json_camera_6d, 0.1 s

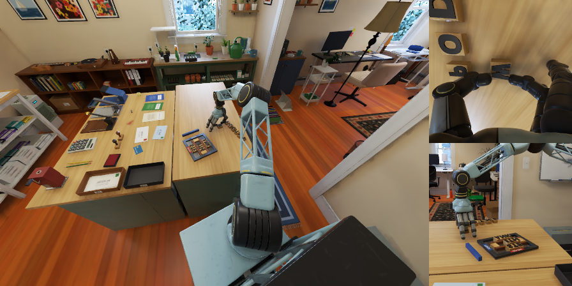R 40 -164 1270, 0 68 74, -87 37 -34, 32, tips 0 -29 158, 30 100 173, 0 26 160, -30 100 174. Camera 845, 0 -68 -74
{"arm": {"position": [0.040, -0.164, 1.270], "rotation": [0.499, 0.638, -0.586, -0.866, 0.368, -0.337], "gripper": 0.032, "thumb": [0.000, -0.029, 0.158], "index": [0.030, 0.100, 0.173], "middle": [0.000, 0.026, 0.160], "ring": [-0.030, 0.100, 0.174]}}

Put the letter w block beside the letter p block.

{"arm": {"position": [0.040, -0.164, 1.270], "rotation": [0.499, 0.638, -0.586, -0.866, 0.369, -0.337], "gripper": 0.017, "thumb": [0.000, -0.028, 0.158], "index": [0.030, 0.101, 0.173], "middle": [0.000, 0.024, 0.160], "ring": [-0.030, 0.100, 0.174]}}
